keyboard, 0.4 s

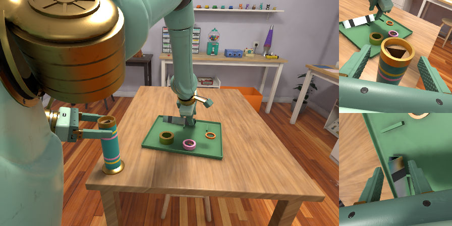R 106 379 712, 25 86 44, -26 50 -83, 43. L -180 284 469, 88 29 38, 40 0 -92, 81. Camera 1192, 1 45 89, 100 -2 0

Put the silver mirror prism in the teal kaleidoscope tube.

R> d4 f14 w7 x4 L> d10 f19 w4 i4 l10 x12
